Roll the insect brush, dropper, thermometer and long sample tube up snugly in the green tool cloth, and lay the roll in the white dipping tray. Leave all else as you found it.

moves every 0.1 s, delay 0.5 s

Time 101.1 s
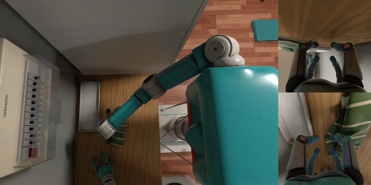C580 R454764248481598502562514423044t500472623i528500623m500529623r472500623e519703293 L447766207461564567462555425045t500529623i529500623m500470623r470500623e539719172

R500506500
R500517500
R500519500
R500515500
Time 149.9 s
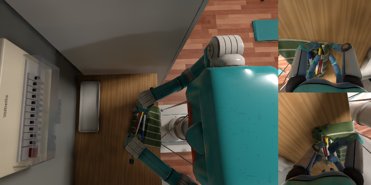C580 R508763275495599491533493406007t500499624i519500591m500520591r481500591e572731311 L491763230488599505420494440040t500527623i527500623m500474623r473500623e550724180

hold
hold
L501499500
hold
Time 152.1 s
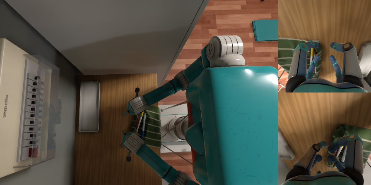C580 R492763275483599502560512421007t500499624i519500591m500520591r481500591e562729307 L487762232483598503422488439044t500529623i529500623m500471623r472500623e548723183

Rt500480494i518500499m500518499r482500499
hold
Rt500496498
Rt500504499i495500500m500495500r505500500 Lt500496500i495500500m500505500r505500500
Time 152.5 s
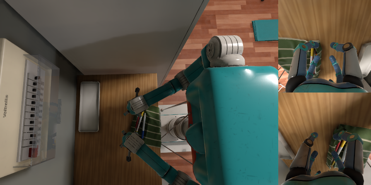C580 R493763275483599502560512421077t500456631i546500622m500546622r454500622e562729307 L487762232483598503422488439044t500529623i529500623m500471623r472500623e548723183

R502499501500503500500t500512500i488500500m500488500r512500500 L501499501500497500500
R504499502500506501500t500512499 L501500501500493500500t500496500i495500500m500505500r505500500
R506499503500508501500t500510499i490500499m500490499r509500499 L501501502500490501500t500496500i496500500m500504500r504500500
R507499503500510501500t500506499i490500499m500490499r509500499 L501501502500488501500t500497499i495500498m500505498r506500498
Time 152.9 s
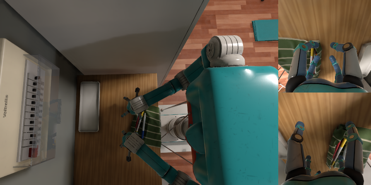C580 R493763275483599502560512421126t500428624i573500623m500573623r427500624e562729307 L487762232483598503422488439044t500529623i529500623m500471623r472500623e548723183

R507500503500511500500t500505500i489500499m500489499r510500499 L500502502500488501500t500498500i498500500m500502500r501500500
R506500503501510501500t500505500i488500500m500488500r511500500 L500502502500488501500t500497499i495500498m500506498r506500498e500499504
R505502502501508501500t500505500i488500500m500487500r512500500 L500502502500491501500t500501501i501500501m500499501r499500501
R504504502500505500500t500507500i487500500m500487500r512500500 L500502501500495500500t500497499i495500498m500505498r505500498e496499498
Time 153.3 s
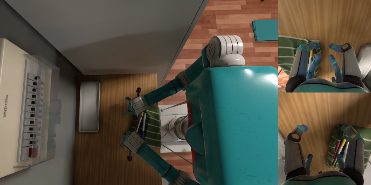C580 R494763275483598503555512417109t500439623i561500624m500561624r439500624e564730307 L487762233482598502426488434035t500525623i524500623m500476623r476500623e548723184

R502505501500503500500t500508500i488500500m500488500r512500500 L500504501500497500500t500500501i502500501m500498501r497500501e496499497
R501506501t500509500i488500500m500488500r512500500 L500504500m500498501e499500498
R501506500t500509500i488500500m500488500r512500500 L500504500
R501506500t500512500i488500500m500488500r512500500 L501504500t500501500
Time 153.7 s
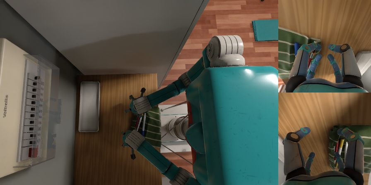C580 R496763277483598506542513410089t500446623i548500623m500549623r450500623e567730305 L487764234481598498439487422027t500521622i520500622m500480622r481500622e549723186

R500504500t500512500i489500500m500489500r512500500 L501503500
R500503500t500512500i495500500m500495500r505500500 L500503500
R501505500t500512500i496500500m500496500r505500500 L500505500
R501507500t500501500i497500499m500497499r504500499 L501507501
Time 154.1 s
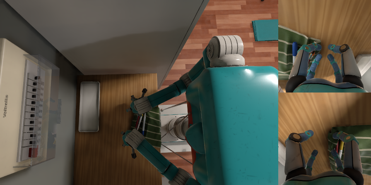C580 R497766277483598507538513409065t500456623i534500623m500534623r464500623e569730304 L486766234481598498442487420028t500521623i521500623m500480623r479500623e548723186

R500507501t500503499i490500497m500490497r511500497 L501507500
R500506501t500501500i499500500m500499500r501500500 L500506500
R500505501t500506499i496500499m500496499r504500499 L500505500
R499504500t500502500i504500501m500504501r497500501 L501504501
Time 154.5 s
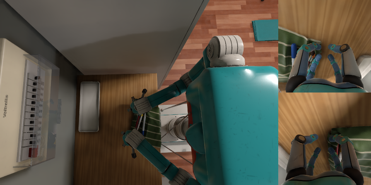C580 R497769277483598507539513409040t500470623i524500623m500524623r475500623e569730305 L486768234481598498442487420030t500522623i521500623m500479623r478500623e549723186

R499502500i498500500m500499500r502500500 L500502501m500499500
R498500500t500504499i493500498m500493498r508500498 L499502501
R497500501t500501500i499500500m500499500r501500500 L497501501m500497501
R495500501t500505499i495500498m500495498r505500498 L495499501m500497501e492497498
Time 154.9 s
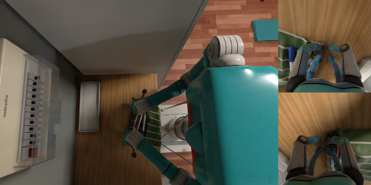C580 R497773277483598507539513409031t500474623i519500622m500519622r481500622e570730305 L486772234481598498442487420030t500522623i521500623m500479623r478500623e549723186

R494500501t500500501i506500502m500506502r494500502 L493499501m500497501e489495496
R492499501m500506502 L491500501e488494498
R490498502r494500502 L489500502i501500501
R489499503i505500501m500505501 L488500503i502500501
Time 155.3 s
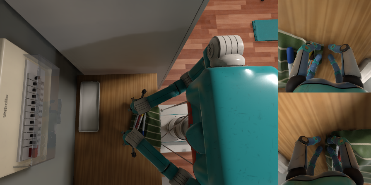C580 R496774277483598507539513409025t500478622i516500621m500516621r484500622e570730306 L486773235481598498442487420028t500522623i521500623m500480623r478500623e549723186

R487500503i504500501m500504501 L487501503
R485500503i504500501 L486500503e486492502
R485500503i504500502m500504502 L486500502e484491500
R485500502i504500502 L486500500e485491500
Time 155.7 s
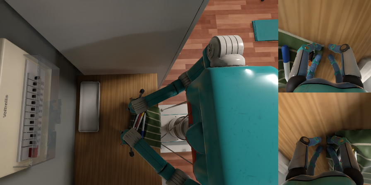C580 R493774278483598507539513409027t500479623i519500622m500519622r481500623e567730306 L483773235481598498442487420030t500522623i521500623m500478623r478500623e545721186

R486500500500499500500i505500502m500504502 L487500499i502500501
R487500498500498500500m500504502 L488501497
R488500497500498500500 L490501496500499500500
R490500497m500505502 L492501495i502500502
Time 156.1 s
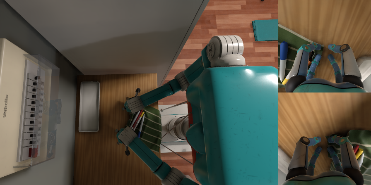C580 R487774279483598507539513409028t500479623i520500622m500520622r479500623e562729306 L477773237481598498442487420030t500522623i521500623m500478623r478500623e539718187

R494500498500499500500
hold
Li503500501
hold
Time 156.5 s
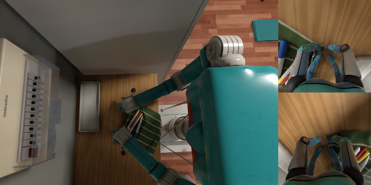C580 R481774279483598506540513409029t500479623i522500623m500521623r479500623e556728306 L472773237481598498442487420031t500522623i521500623m500478623r478500623e534715188

Li504500501
Rm500505501 Lm500500501
hold
L499499499i504500502
L499496498t500503500i507500502m500497500r497500500
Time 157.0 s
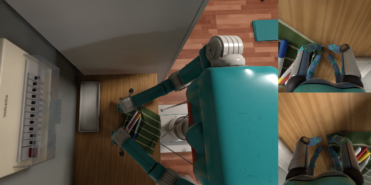C580 R479774278483598506541513410030t500478623i522500623m500522623r479500623e554727305 L470773236481598498443487419030t500522623i521500623m500478623r478500623e533714188

L500493498500501500500t500510500i515500501m500488500r490500500
L501489498500504500500i516500500m500490499
L501487496500510500500i507500499
Ri502500501 L501486493500515500500i500500499m500498500
L501486492499517499500i496500499
Rm500503501 L500486492499517499500
L500488494500515499500
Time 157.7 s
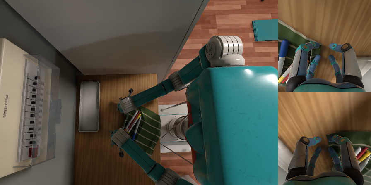C580 R479774278483598506541513410031t500478623i522500623m500522623r479500623e554727305 L470771235481598498442487420042t500528623i530500625m500472624r474500623e533714187

L501490496500512499500
L501493497500507500500
hold
Rm500502502
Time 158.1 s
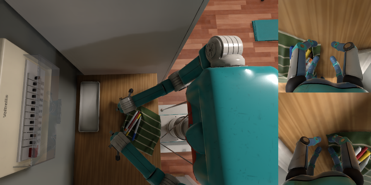C580 R479774278483598506541513410031t500478623i522500623m500522623r479500623e554727305 L470766232482598501425487435050t500532623i533500623m500468623r469500623e532714182

hold
Lt500498500i497500500m500503500r503500500
R501501501i501500501 L501500501500499500500t500490500i490500500m500506500r505500500
Rm500503501 L502501503i495500500r505500500
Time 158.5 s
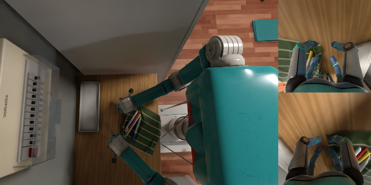C580 R479774278483598506541513410031t500478623i522500623m500522623r479500623e554727305 L471763230483598504417487446050t500532623i532500623m500468623r469500623e530714178

L503502506500498500500t500495500i495500500m500506500r505500500
L504503507500497501500t500497500i496500500m500506500r505500500
L504503508500497501500t500499500i499500500m500502500r501500500
L504503508501497501500t500495499i494500498m500506498r506500498
L504504509501496500500t500499499i498500499m500503499r502500499
Rm500502500 L504504508500497500500t500501500i499500500m500501500r502500500
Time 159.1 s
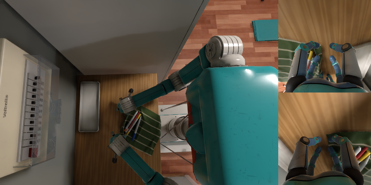C580 R479774278483598506541513410030t500478623i522500624m500522624r479500623e554727305 L471764231483598504417487446038t500524623i526500623m500473624r472500623e531714178

L503505506500498501500t500502501
L502508502
L501509500
L500507500
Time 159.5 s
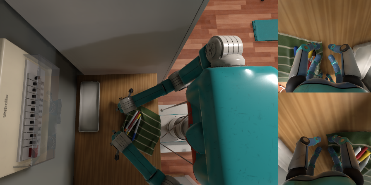C580 R479774278483598506541513410030t500478623i522500624m500522624r479500623e554727305 L473765234481598503420487442030t500521623i523500623m500477623r476500623e532715180

L499504501
Ri502500500 L498502501
Rm500501501 L496500501
L495500502
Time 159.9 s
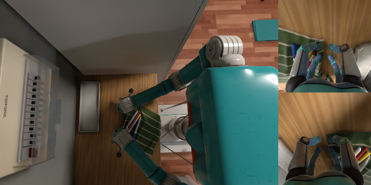C580 R479774278483598506541513410031t500478623i522500623m500522623r479500623e554727305 L474769236481598503422487439030t500522623i522500623m500479623r478500623e533715182

L494499502
L493498502
Ri501500501 L492498502
L492498502
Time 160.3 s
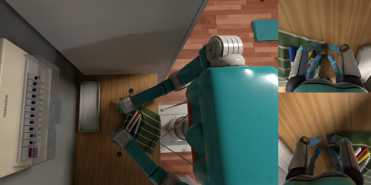C580 R479774278483598506541513410031t500478623i521500623m500522623r479500623e554727305 L473771237481598503422487439030t500522623i522500623m500479623r478500623e533715183

L493498502
L495499502
hold
L499498500
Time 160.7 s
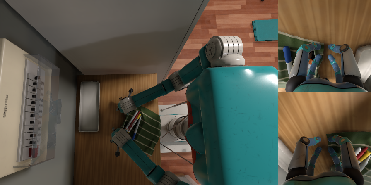C580 R479774278483598506541513410030t500478623i522500623m500522623r479500623e554727305 L471772237481598503422487439030t500522623i522500623m500479623r478500623e531713185

hold
hold
L501497500500502500500
L503495500500504500500
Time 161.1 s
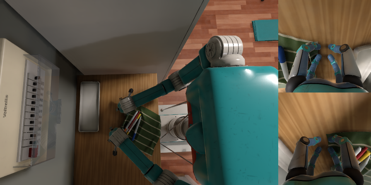C580 R479774278483598506541513410030t500478623i522500623m500522623r479500623e554727305 L468772238481598503422487439030t500522623i522500623m500479623r478500623e529711187

Rm500501501 L505496499
L505498499
L503501499
L501503499
L501504499
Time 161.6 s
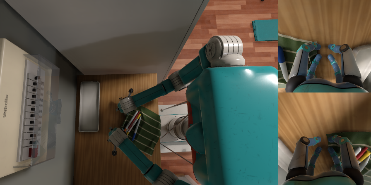C580 R479774278483598506541513410030t500478623i522500623m500522623r479500623e554727305 L467772238481598503421487440030t500522623i522500623m500479623r478500623e529711187

L501504500
Rm500501500 L500502501
L499501501
L497500501
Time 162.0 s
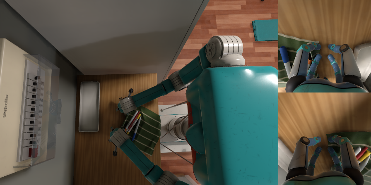C580 R479774278483598506541513410030t500478623i522500623m500522623r479500623e554727305 L469771238481598504420487442030t500522623i522500623m500479623r478500623e530712185

L495500502
L492500503m500498501
L490500503i500500501
Rm500502501 L489500503
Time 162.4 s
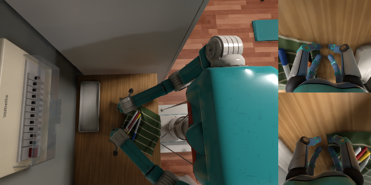C580 R479774278483598506541513410030t500478623i522500623m500521623r479500623e554727305 L469773238481598504420487442029t500522623i522500623m500479623r478500623e530712186

L489500503i501500501
L490500503
L492500503i502500501m500497501
hold
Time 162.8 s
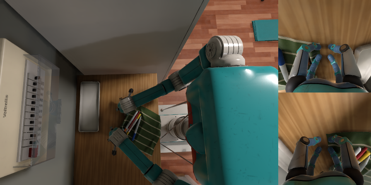C580 R479774278483598506541513410030t500478623i521500623m500522623r479500623e554727305 L467773239481598504420487442029t500522623i521500622m500479623r478500623e529710188

hold
Li502500501
hold
hold
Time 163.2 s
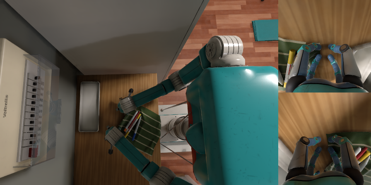C580 R479774278483598506541513410030t500478623i522500623m500522623r479500623e554727305 L463773240481598504420487442029t500522623i521500623m500479623r478500623e525706191

R499501501 L499500500
R498501502 L497500500500500501500
R495500504 L495500500500500502500i503500501
R492500504 L493500500500500502500m500498501
R491500504 L492500499501500503500
R490500503 L492500499501499503500
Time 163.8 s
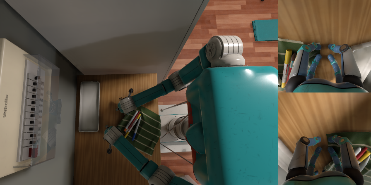C580 R479774278483598506541513410030t500478623i522500623m500522623r479500623e554727305 L461773241481598504420487442030t500522623i521500623m500478623r478500623e524705193

R489500503 L492500499500499503500
R488500502 L492500499500499503500i502500501
R488501501500499501500e492496497 L493501498500499503500m500499501
R489501500e492496496 L494501497500499503500
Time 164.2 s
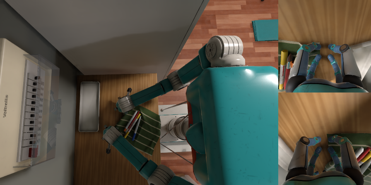C580 R477774279483598506541513410030t500478623i522500623m500522623r479500623e552727306 L459773241479598504420485442031t500522623i522500623m500478623r478500623e524704193

R490500499500499500500m500501501 L496501496500498503500
R489500498500498500500 L496501495500497503500i501500501m500499501
R489501497500497500500 L497501493500496503500
R490501496500496500500 L498501491500496502500m500499501
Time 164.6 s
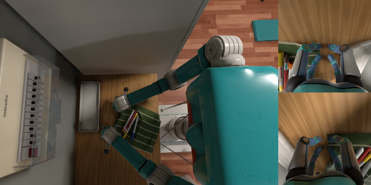C580 R472774280483598506541513410030t500478623i522500623m500522623r479500623e548725306 L456773241475597505422482440031t500522623i522500623m500477623r478500623e523703194

R492501495500497500500 L499501491500496502500
R493501495500497501500 L498501493500497501500
R496501497 L499501495
Rm500503500 L499501497499499500500
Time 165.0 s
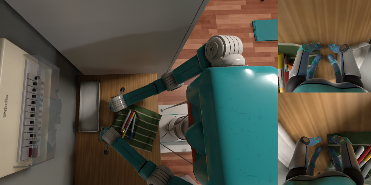C580 R467774280483598505544513411030t500478623i522500623m500521623r479500623e544723305 L454773239471595504424479438030t500522623i522500623m500478623r478500623e523703193

Li503500500
hold
hold
R498501499500499500500i502500501 L500501497500499501500m500498500
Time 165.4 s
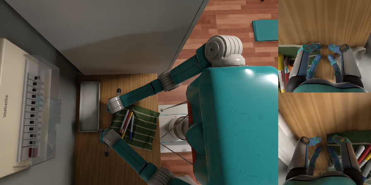C580 R464774278482598504548513413029t500478623i522500623m500521623r479500623e540721304 L453773237468595503428478434030t500522623i521500623m500478623r478500623e524705191

R496501497500498500500 L499501495500498501500
R494501496500498500500m500501501 L499501493500497500500
R493501495500497500500i503500501 L498500492500496500500
R492501494500496500500 L498500491500496500500
R491501493500496500500 L498500491499496500500m500499501
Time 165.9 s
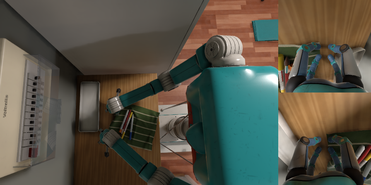C580 R463774278482598504548513413030t500478623i521500623m500522623r479500623e539721304 L453773237468595503428478434030t500522623i523500623m500479623r478500623e523704191

R491501493500497500500 L498500490499496500500i501500501
R492501493500497500500 L498500489500496500500
R492501492500496501500m500502501 L497500489500496500500m500500501
R493500491500496501500 L497500491500497500500i501500501
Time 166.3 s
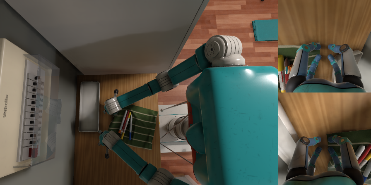C580 R460774276482598504552513415030t500478623i522500623m500522623r479500623e536719303 L452773234468595502432478431031t500522623i522500623m500478623r478500623e524705190

R494500493500497500500 L498500492499497500500
R495500494500498500500 L499500493
R497500496i501500501 L500500494500498500500
R498500497500499500500 Lm500499500
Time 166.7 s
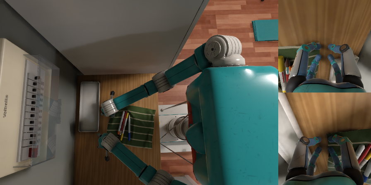C580 R456774273482598503556513418030t500478623i522500623m500521623r479500623e532716302 L451773230467595500436478427031t500522623i522500623m500478623r478500623e524705188

R499500498500499500500
Rm500502501 L500500498
hold
hold
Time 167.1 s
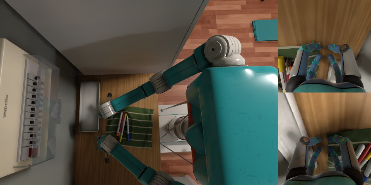C580 R454774271482598503559513420030t500478623i522500623m500522623r479500623e529713300 L450773228467595498438477425030t500522623i522500623m500478624r478500623e523705187

R501498500 L500497499
R501495500i501500501 L500494499t500504499i506500500m500495500r496500500
R501490500 L501490500t500507500i510500500m500492500r493500500
R501486500500499501500t500496500i503500500m500503500r496500500 L503486501500501499500i506500500m500494500
R503485499500497502500t500493500i506500499m500506499r493500500 L504485503500504497500i503500500
R504485498500496503500i505500499m500505499r493500500 L504485506500506495500
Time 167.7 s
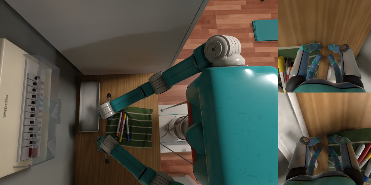C580 R453774270482598503560513421030t500478623i522500623m500522623r479500623e528713299 L450773227468595499439478424030t500522623i521500623m500478623r478500623e523706186

R504486497500496504500 L504487506500505494500
R503489497500496503500 L503490505500504496500
R502493499 L503494503500503498500
R501497500
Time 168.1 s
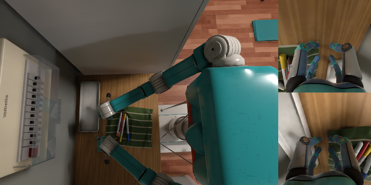C580 R453771270481598502560513421033t500478623i524500624m500524624r478500623e528713300 L450770227468595498438478425042t500528623i529500624m500472623r473500623e523706185

hold
L500498500
R501500500 L500500500
R499509502500500498500 L500509500500501498500
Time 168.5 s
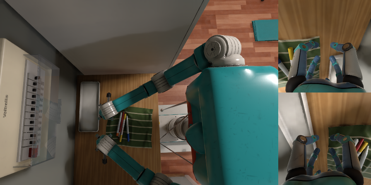C580 R454766269477597501564516425043t500472623i528500623m500528623r472500623e531715301 L452765229475597500431482429044t500529623i529500624m500471623r471500623e522704185

R497518503500501497500 L500518499500502496500
R497518502500501498500 L500519499
R500514500t500504500i496500500m500496500r505500500 L501515500t500495500i495500500m500505500r504500501
R502507499t500505500i495500500m500495500r506500500 L502508501t500494500i494500500m500506500
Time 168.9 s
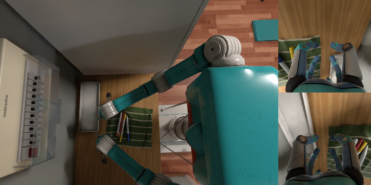C580 R454765269477597501564516425044t500472623i528500623m500529623r471500623e531716302 L452765230476597501430483430044t500529623i529500624m500471623r471500623e521704185

R503502499t500505500i495500500 L502502502t500494500r505500500
R503501499t500505500i495500500m500496500r506500500 L502502501t500494500i495500500m500505500r506500500
R503501499t500505500i496500500m500496500r506500499 L503501500t500494499i495500500m500505500r506500499
R503501498t500505500i496500501m500496501r506500500 L504501501t500494500r506500500
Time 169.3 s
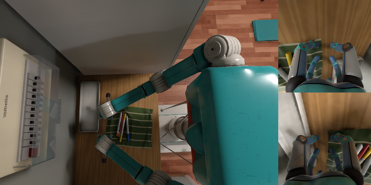C580 R453773270480598501564514425044t500472623i528500623m500529623r471500623e529714301 L452772229479598501429486431044t500529623i529500624m500471623r471500623e520702189

R503501498t500505500i496500501m500497501r506500500 L503501501t500495500i496500501m500504501r506500500
R503501498t500505500i496500501m500497501r505500500 L503501501t500495500i496500501m500504501r505500500
R503501498t500505500i496500501m500496501r506500500 L503501501t500495500i496500501m500504501r506500500
R503501498t500505500i496500501m500496501r506500500 L503501501t500495500i496500501m500504501r506500500
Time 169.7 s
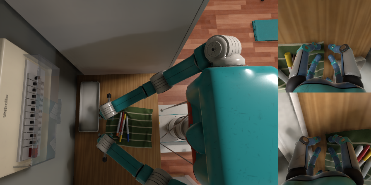C580 R454774269480598501564514425031t500478623i521500623m500523623r478500624e529714301 L452773230479598501429486432028t500521623i521500623m500479623r477500624e520701191

R503501498t500505500i496500501m500496501r506500500 L503501501t500495500i496500500m500504500r506500499
R503501498t500505500i495500500m500496500r506500499 L503501501t500495500i495500500m500504500r506500499
R503501498t500505500i494500500m500495500r506500500 L503501501t500495500i495500500m500505500r506500500
R503502498t500505500i499500500m500494500r506500500 L503501501t500495500r505500500
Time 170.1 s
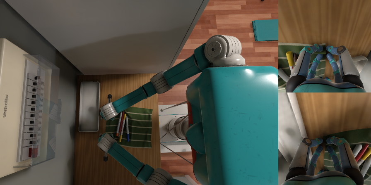C580 R455774268480598501564514425019t500484623i515500623m500517623r484500623e530714300 L453773231479598501428485432016t500514623i515500623m500485623r483500623e521702190

R504502498t500505500i499500499m500499499r506500500 L503501502t500494499i495500500m500505500r506500499
R504503497t500506500r508500501 L504502502t500492499i494500500m500501500r508500500
R503502498t500507499r509500500 L504502502t500496498i499500499r509500500
Rt500508498 L504503501t500494497i495500498m500505498r510500499
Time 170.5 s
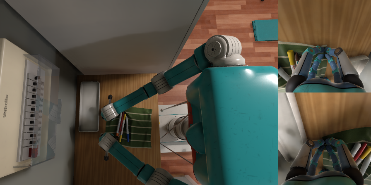C580 R456774268479598501564515425010t500490623i512500624m500514624r491500623e530715300 L454774232479598501429485432005t500509624i509500623m500490623r489500623e522703190

Rt500508496i495500498m500494498r509500496 Lt500489494i490500494m500511495r512500492
Rt500512493i489500495m500488495r516500492 L502503499500500499500t500486493i484500492m500516492r516500488
R502502500t500515491i485500492m500485493r521500489 L502503499t500484491i482500490m500518490r518500486
L502502499t500486492r519500488
